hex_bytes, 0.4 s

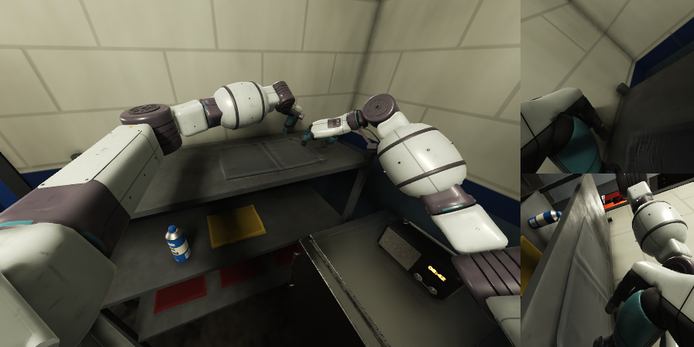R 211 284 658, -13 75 65, -98 -18 2, 23, tips 21 27 153, 22 89 155, 8 54 92. L 148 288 869, -7 91 41, -59 29 -76, 23, tips 22 -28 153, 22 -88 155, 9 -55 93. Head 25 33. Camera 1562, 0 54 84, 100 0 0

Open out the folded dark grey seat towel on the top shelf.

8C8A087ED74A791621CE18008008008008008008008008006E99F17D27B0846B52CD6800800800800800800800800800800800
